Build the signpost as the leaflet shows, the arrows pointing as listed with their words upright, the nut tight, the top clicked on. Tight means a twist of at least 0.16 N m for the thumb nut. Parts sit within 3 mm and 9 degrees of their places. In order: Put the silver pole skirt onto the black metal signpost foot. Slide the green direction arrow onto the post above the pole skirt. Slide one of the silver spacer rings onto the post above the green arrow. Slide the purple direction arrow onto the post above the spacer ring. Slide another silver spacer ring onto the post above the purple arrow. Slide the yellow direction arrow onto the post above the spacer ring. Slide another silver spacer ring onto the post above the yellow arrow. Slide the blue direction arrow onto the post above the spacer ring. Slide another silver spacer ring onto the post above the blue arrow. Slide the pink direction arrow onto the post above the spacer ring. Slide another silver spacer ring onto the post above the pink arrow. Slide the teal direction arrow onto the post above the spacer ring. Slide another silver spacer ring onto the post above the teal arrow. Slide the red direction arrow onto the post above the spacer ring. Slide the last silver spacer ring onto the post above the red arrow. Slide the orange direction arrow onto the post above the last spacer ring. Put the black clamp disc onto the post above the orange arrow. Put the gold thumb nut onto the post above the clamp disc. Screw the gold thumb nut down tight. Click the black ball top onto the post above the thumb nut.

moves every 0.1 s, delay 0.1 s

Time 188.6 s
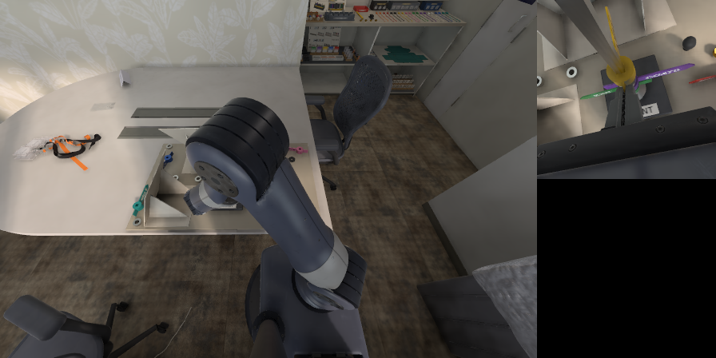C556 R455658344499576565600500502002e495541286 E500556

R501505499
R501505499
R501505500
R501505500
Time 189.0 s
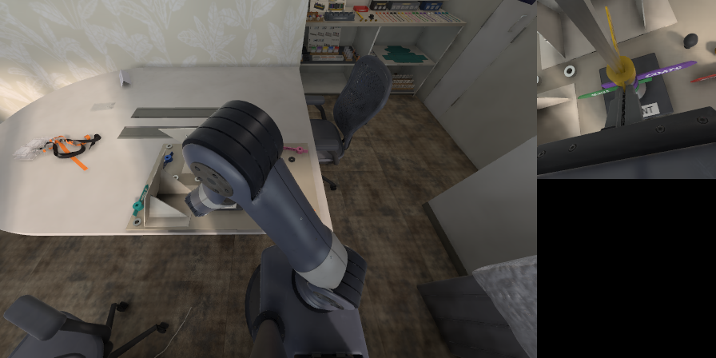C556 R455661344499576565600500502002e493543287 E500556

R501505500
R501505500
R501505500
hold
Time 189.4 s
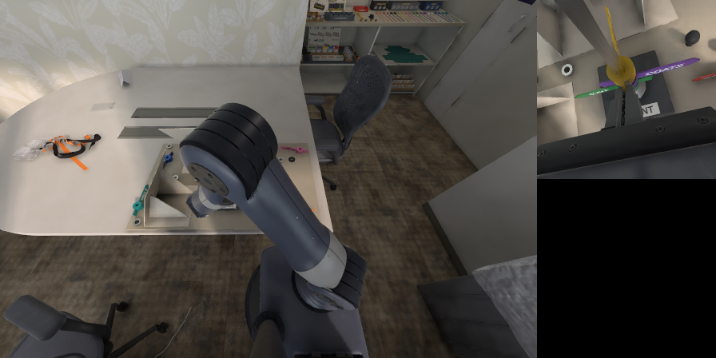C556 R455663344499576565600500502002e492544288 E500556

hold
hold
R501501499499500500516
hold
hold
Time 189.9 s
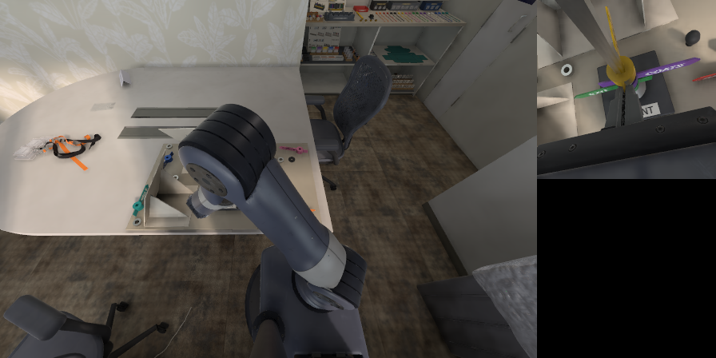C556 R455664344499576565600500502009e491544288 E500556

hold
R501499500
hold
hold
R501494495
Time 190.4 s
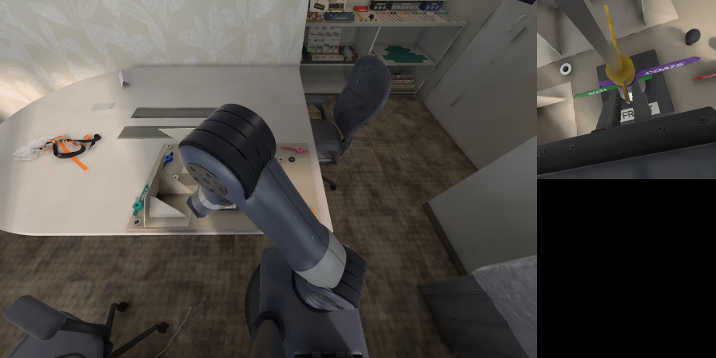C556 R455664344499577564600500502018e492544288 E500556

R501489490
R502483483
R504479479
R515476479501500500500
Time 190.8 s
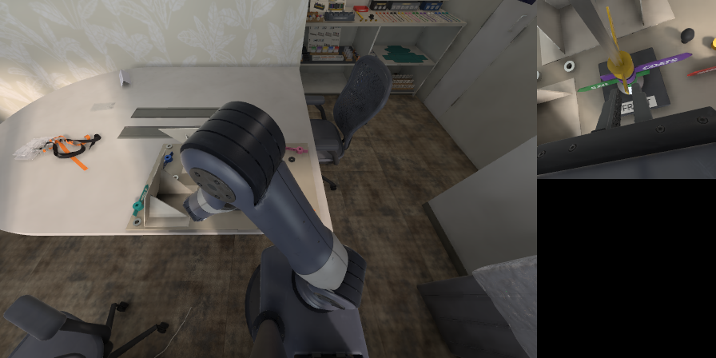C556 R456657338499577564600500502018e496539282 E500556

R526476481
R537481487
R543488494
R546493500
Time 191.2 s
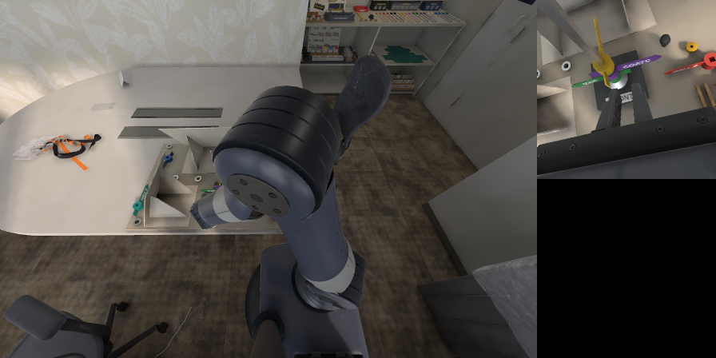C556 R470649332498576565600500502018e510531276 E500556

R546495504500501500505
R545498511501502500500
R542502519501504500504
R535507527502506499500
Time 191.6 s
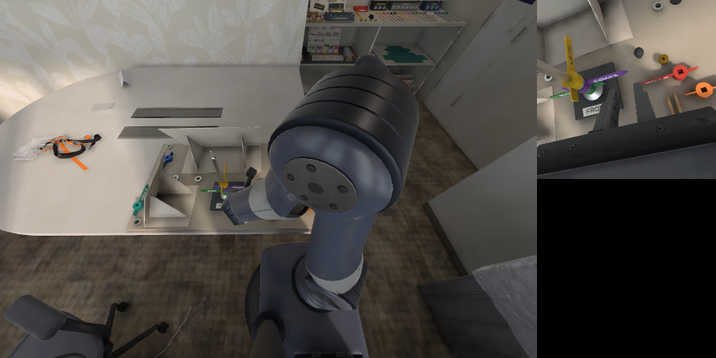C556 R489648337500576566600501499026e520528277 E500556

R529510533503507499504
R524512538503508499500
R521513540503508500504
R519513541504508500500
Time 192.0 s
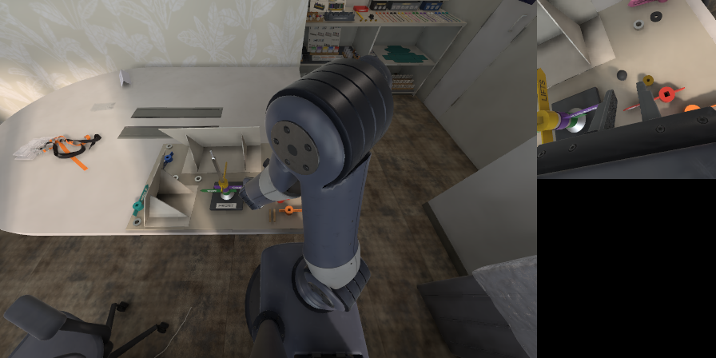C556 R500653353508573568599500488034e517532289 E500556

R519513540504508499504
R519513541504508499500
R519513541504507499505
R520513541503507499500
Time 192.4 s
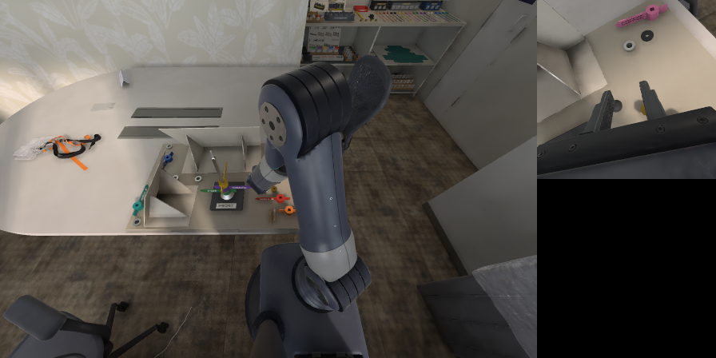C556 R508659371517569570597500477043e514540304 E500556

R519513540503508499504
R518513540503508499500
R518515540503507499503
R516517539503505500500
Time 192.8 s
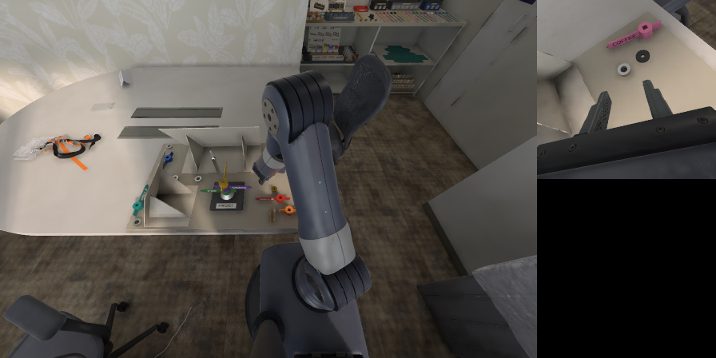C556 R516666388526567570594500466050e515549317 E500556

R513520538502504500500
R508521532501503500500
R504520525501502500500
R501518520
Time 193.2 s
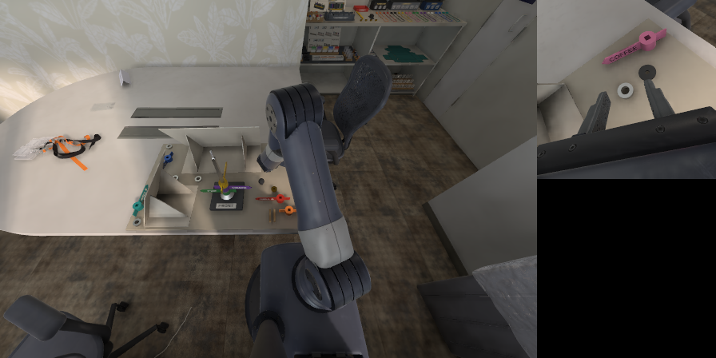C556 R519675402529565570592500461050e515560328 E500556

R500515515
R500511510
R500507507
hold
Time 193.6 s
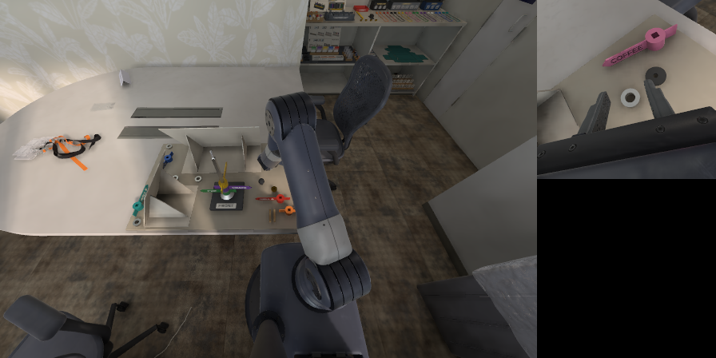C557 R518681404530565570592500460050e513566329 E500556

R500500500
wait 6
R500499499
hold
hold
R501499499
R501500499500500500503
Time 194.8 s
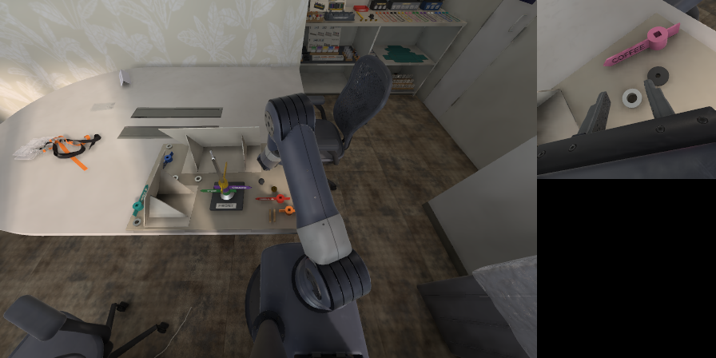C556 R519681408529565570592500462050e515566333 E500556

R501503500
R502505501500500500495
R502505501
R501505500501500500492
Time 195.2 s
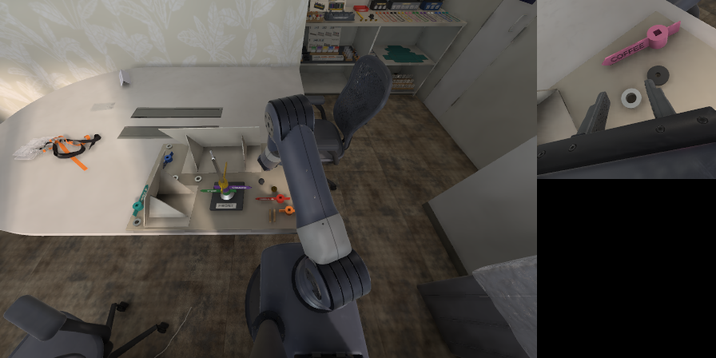C556 R519683408529565570592500461048e515568334 E500556

R501505500
R501505500
R502504501
R501504501
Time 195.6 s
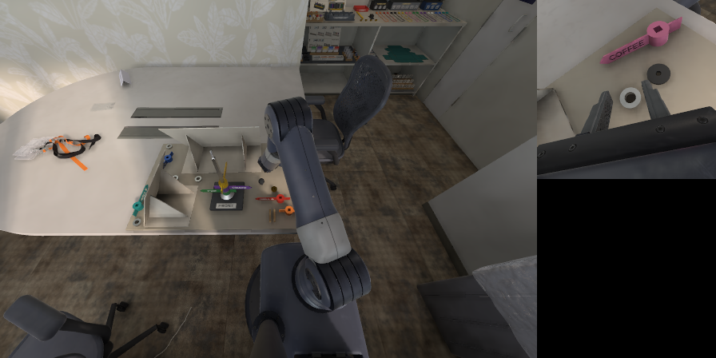C556 R520685409529565571592500461044e514570335 E500556

R501504500
R501505500
R501505501
R501505501
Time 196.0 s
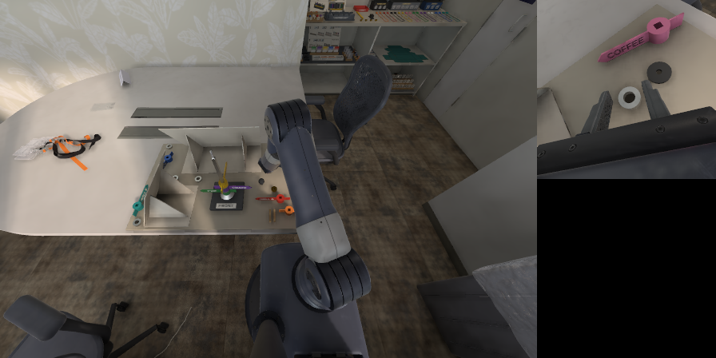C556 R520687409529565571592500461044e514572337 E500556

R501504500
R502504500500500499500
R502505500
R501504500
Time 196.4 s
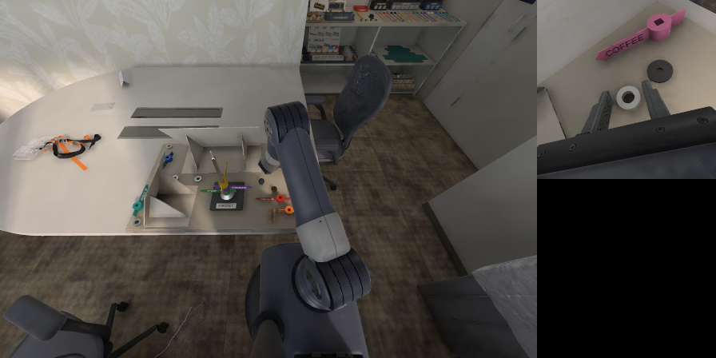C556 R520690410530564570592499461044e514574338 E500556

hold
hold
R501499500501500500460
R501499500501500500460
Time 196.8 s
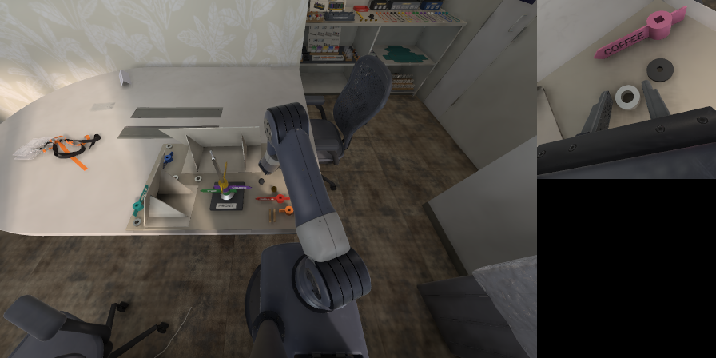C556 R520690410530564571592499461042e514575338 E500556

R501499499500500501460
R500499499500500501466
R500499499500500500500
hold
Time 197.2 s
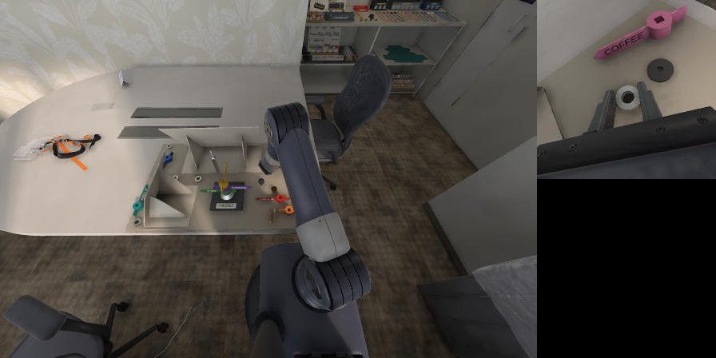C556 R520690410530564571592500461032e514575338 E500556

hold
R501492499
R501484499
R500477497
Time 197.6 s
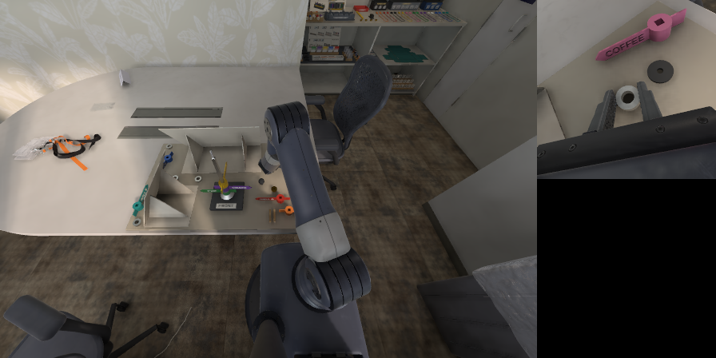C557 R519688406530564570592500461032e513573333 E500556

R499471493
R497466485
R495466476
R493466471
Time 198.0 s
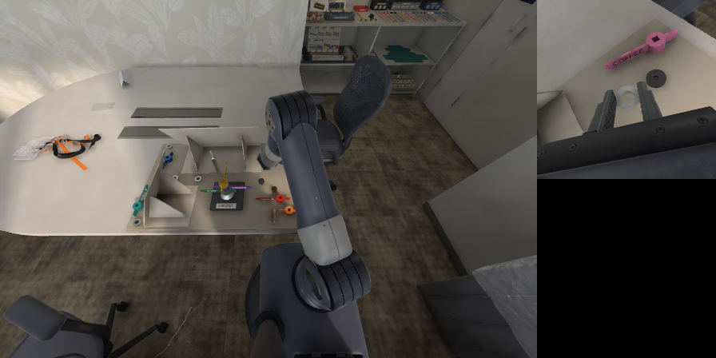C557 R518675400530564571592500461032e513561324 E500556

R492466470
R493467469
R493468469
R491467470500500500500
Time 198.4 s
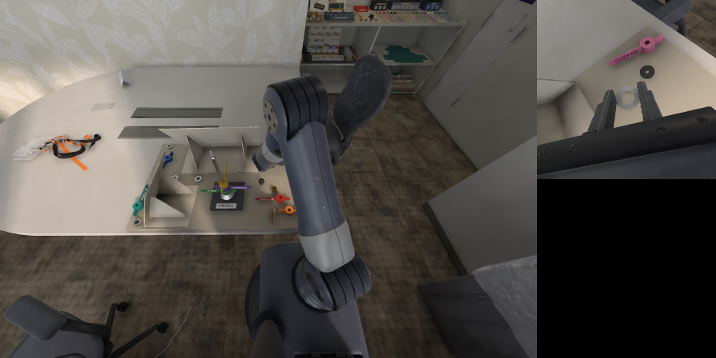C556 R515660391529564571592500462032e515547315 E500556

R489466471500499500500
R487467472500498500500
R485466473500498500500
R483466475500497500500
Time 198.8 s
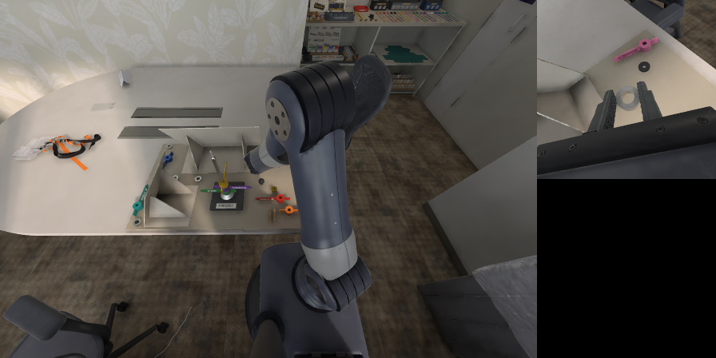C556 R509645379528564572593500464032e518536299 E500556

R482466476500496500500
R480467478500496500500
R478468479499495500500
R477466479500495500500
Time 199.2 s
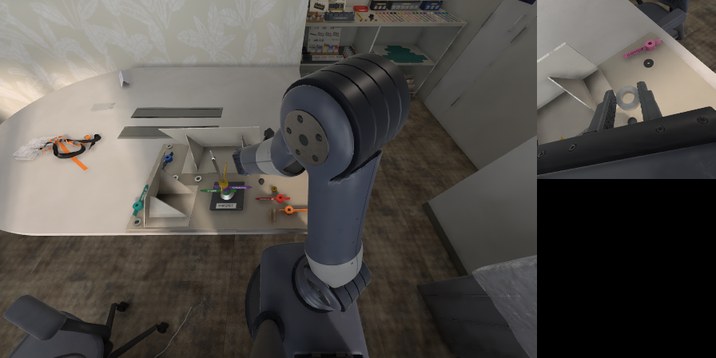C556 R500631369523564573595500470032e523529284 E500556

R477466479500494500500
R477467480500494500500
R477467480500494500500
R475469481500495500500
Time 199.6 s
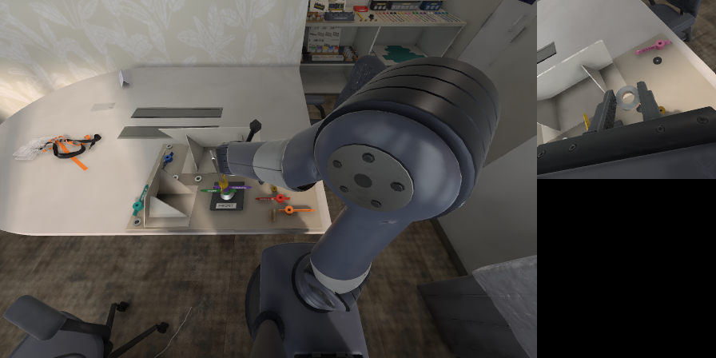C556 R490616360517564575598499479032e530526272 E500556

R472470482500495501500
R468474485500495500500
R464478488500496500500
R459486494
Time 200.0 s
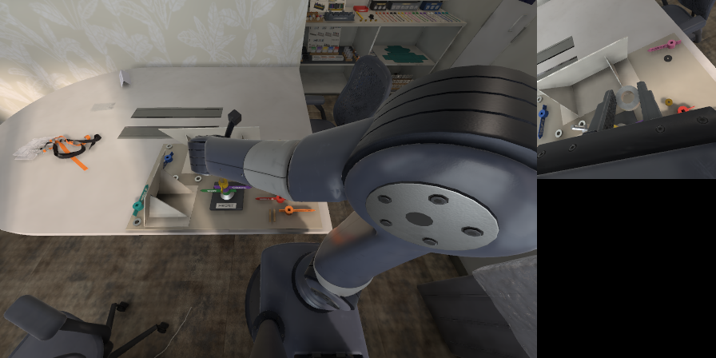C556 R476605353512564576599500485032e531525269 E500556

R458493499500499500500
R462498502500499500500
R468501503
R477506503
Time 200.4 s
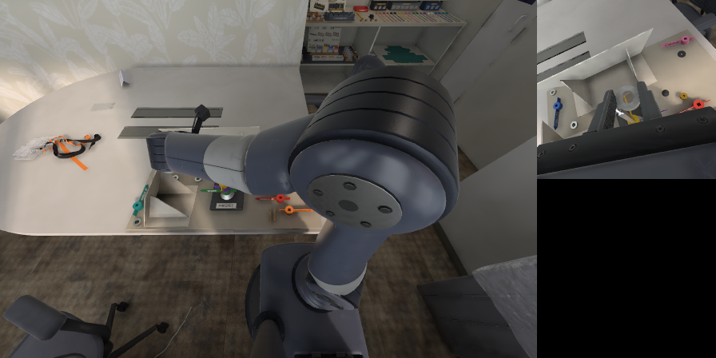C556 R459603353511564576599499486032e520528273 E500556

R486511502
R494511501
R499508500
R501504500
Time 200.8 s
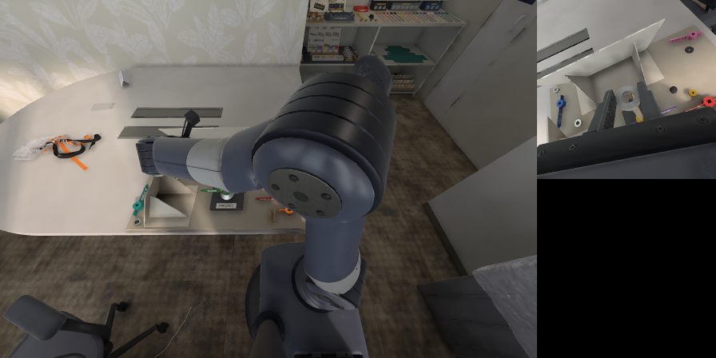C556 R455608353511564576599500486032e515529275 E500556

hold
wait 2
R501500499
hold
R501502500
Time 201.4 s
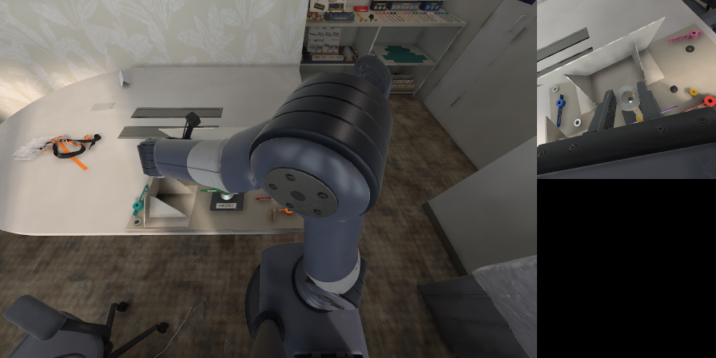C556 R455608353511564576599500486032e515530275 E500556

R502504500
R502505500
R501505500
R501505500499499500500
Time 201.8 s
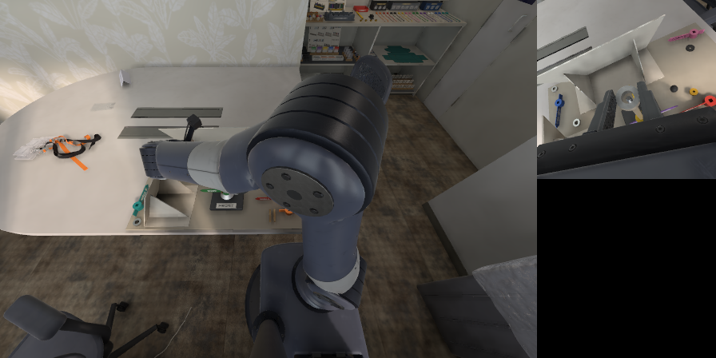C556 R455611353511564576599500486032e514530276 E500556

R501504500
R501503500
R501502500
hold
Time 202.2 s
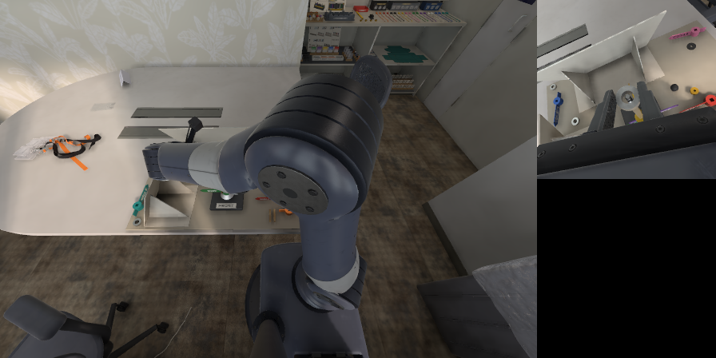C556 R455612353510565576599499487032e513530276 E500556

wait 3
R501500500
R501501500500501500500
R501502500
R501504500
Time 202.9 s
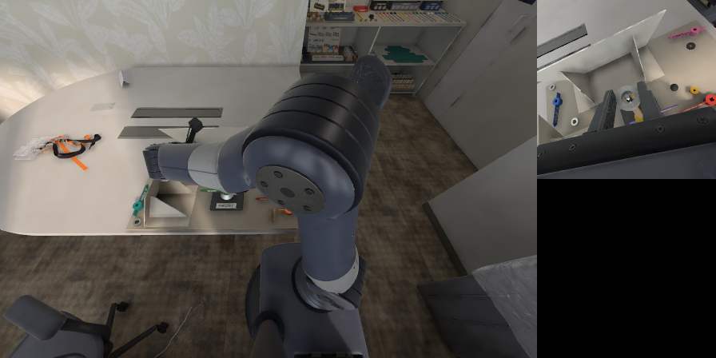C556 R455613353511565576599499486032e513530277 E500556

R501505500
R501505499
R501505499
R501505500
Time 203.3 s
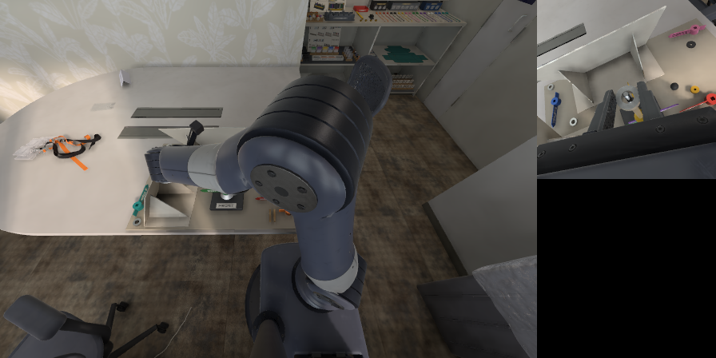C556 R455615353511565576599499486032e512531277 E500556

R501505500
R501505500
R501505500
R501505500
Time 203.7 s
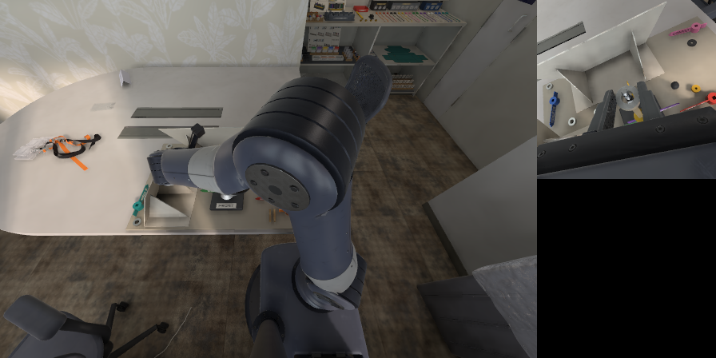C556 R455618354511565576599499486032e511531278 E500556

R502505500
R502505499
R501505499
R500505500
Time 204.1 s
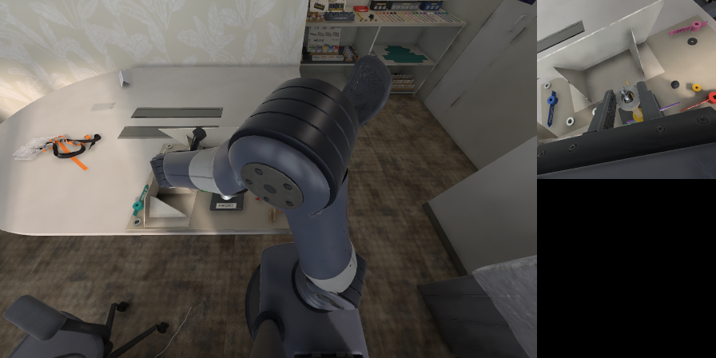C556 R455620353511565576599499486032e509532278 E500556

R501505500
R501505500
R501505500
R501505500
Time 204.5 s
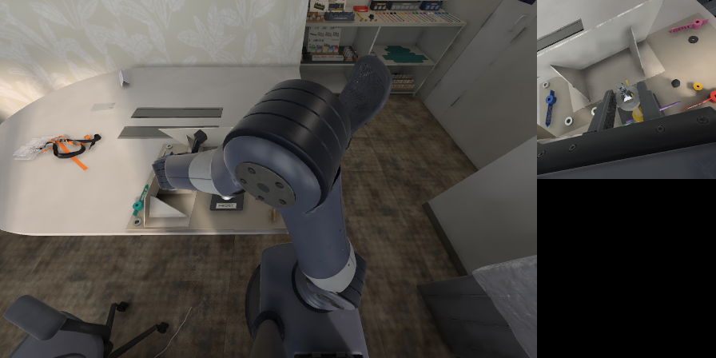C556 R455623354511565576599499486032e508533279 E500556

R501505500
R501505500
R501505499
R502505499
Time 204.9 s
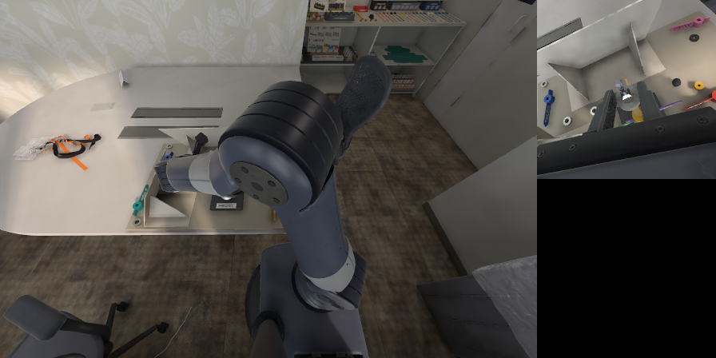C556 R455625354511565576599499486032e507533280 E500556

R501505500
R501505500
R501505500
R501505500
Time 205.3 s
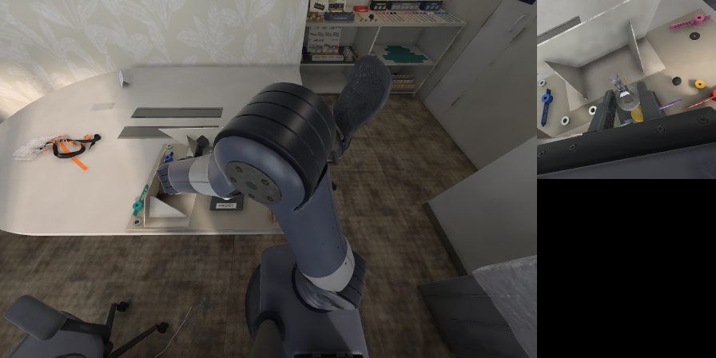C556 R455628353511565576599499486032e506534280 E500556

R501505500
R501506500
R501505500
R501505500
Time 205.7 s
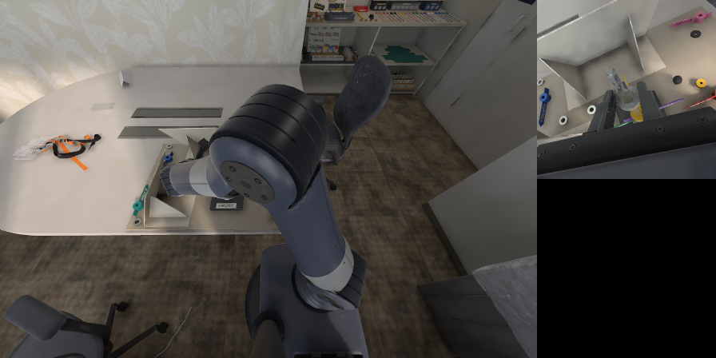C556 R455630354511565576599499486032e504535281 E500556

R501505500
R501505500
R501505499
R501506499
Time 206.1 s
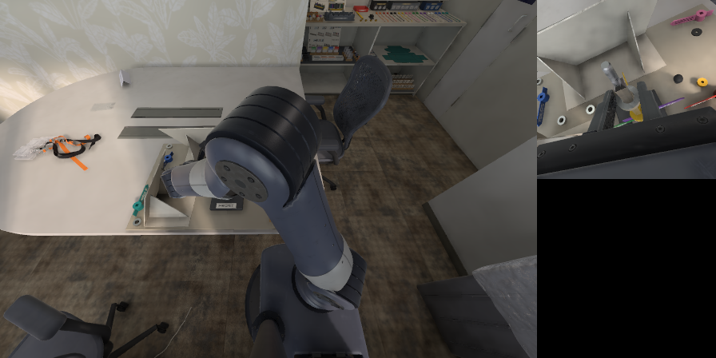C556 R455633354511565576599499486032e503536282 E500556

R501506500
R501505500
R501505500
R501505499
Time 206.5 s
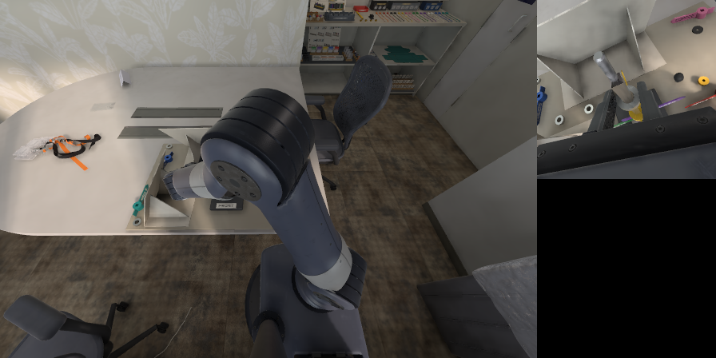C556 R455635354511565576599499486032e501537283 E500556

R501505500
R501505500
R502505500
R502505499
